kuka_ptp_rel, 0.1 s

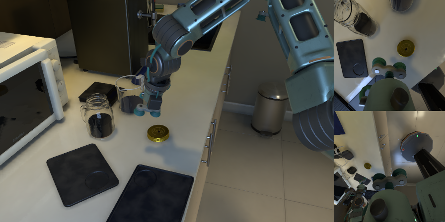R joints 145 9 64 93 48 -56 45, 462 23 342, -5 25 -97, -58 -79 -18, 40. L joints 132 -14 -54 121 -45 -5 148, 480 428 132, 28 13 -95, -30 -93 -22, 40. Torso joints 705. Camera -163 722 627, 72 -40 -57, -49 -87 0

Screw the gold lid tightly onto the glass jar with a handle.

R: PTP_REL {A1 -0.04, A2 0.07, A3 -0.01, A4 0.08, A5 -0.02, A6 0.07, A7 -0.01}
L: PTP_REL {A1 0.11, A2 2.01, A3 5.09, A4 -3.46, A5 3.44, A6 -5.62, A7 1.81}
